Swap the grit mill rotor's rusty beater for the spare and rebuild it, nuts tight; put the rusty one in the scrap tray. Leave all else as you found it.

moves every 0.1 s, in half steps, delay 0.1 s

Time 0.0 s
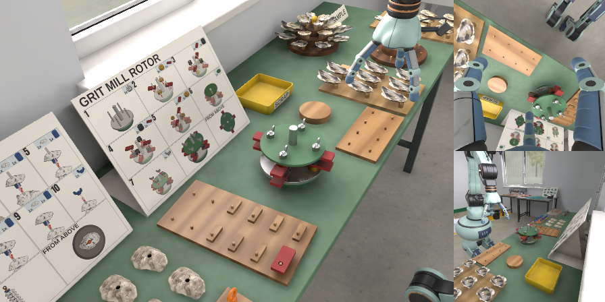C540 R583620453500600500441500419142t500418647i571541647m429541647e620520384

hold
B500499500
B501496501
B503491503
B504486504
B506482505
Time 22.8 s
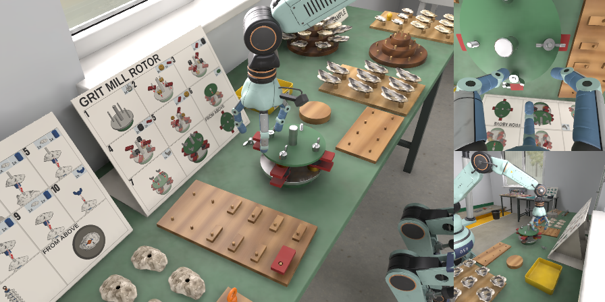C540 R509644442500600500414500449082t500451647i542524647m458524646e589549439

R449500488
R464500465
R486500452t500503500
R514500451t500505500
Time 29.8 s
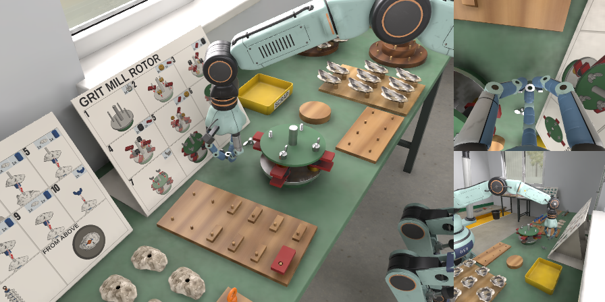C540 R491667444500600500442500582012t500487646i512507647m486507646e573577439

R500520500
hold
hold
Ri495498498m506497497
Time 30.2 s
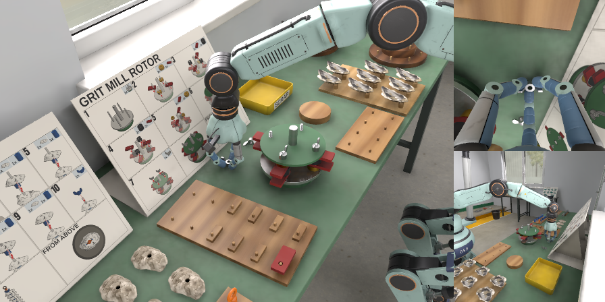C540 R491670444500600500442500582012t500487646i512507646m486507646e573578439

Rt500501499i498499499m502499499
Rt500499500i501501500m499501500
Rt500497500i503502500m497502500
Rt500495500i505503500m495503500
Rt500481500i515509500m485509500
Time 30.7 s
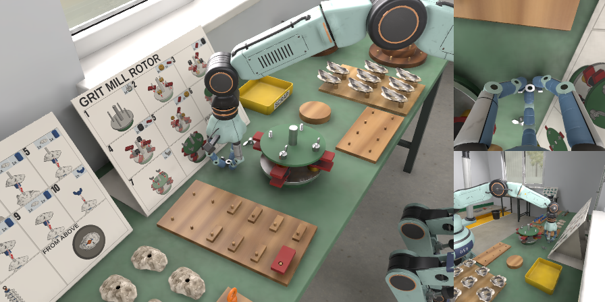C540 R491670444500600500442500582019t500484646i515508646m483509646e573578439

Rt500468499i528517499m472517499
Rt500459497i536521497m464521497
Rt500467497i533519496m467519496
Rt500490500m478513496
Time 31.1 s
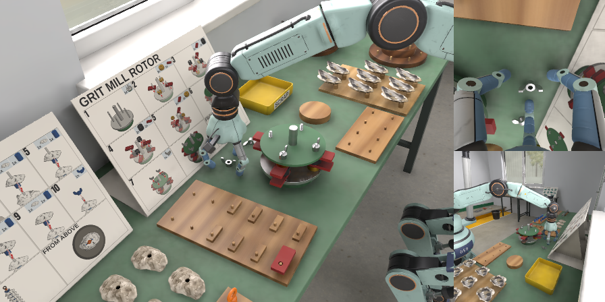C540 R491670444500600500442500582093t500445644i547527645m452528645e573578439

R500496500t500505502i500500501m501499501
R500478500i490494503m511494503
R500458500t500506501i488493503m513492503
R503436495500494500500
